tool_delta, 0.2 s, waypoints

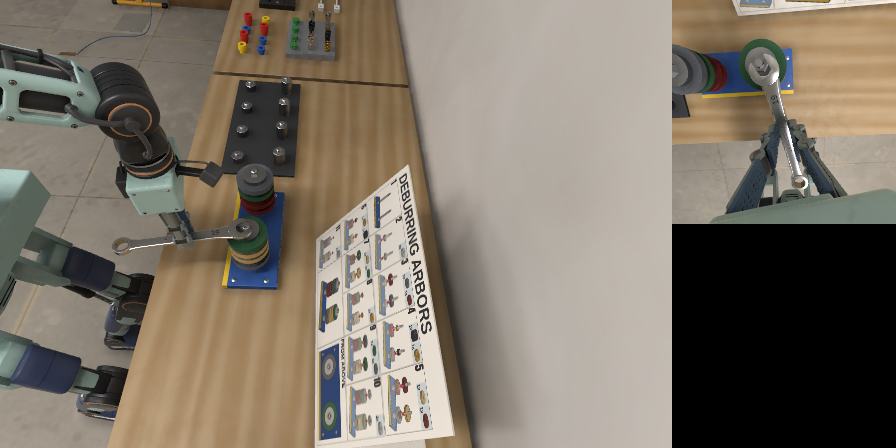R -216 589 361, 1 100 0, 22 0 -98, 19. Base. Camera 758, 7 83 56, 100 -9 0

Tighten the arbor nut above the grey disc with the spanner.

R483504475500500502488 B500500500
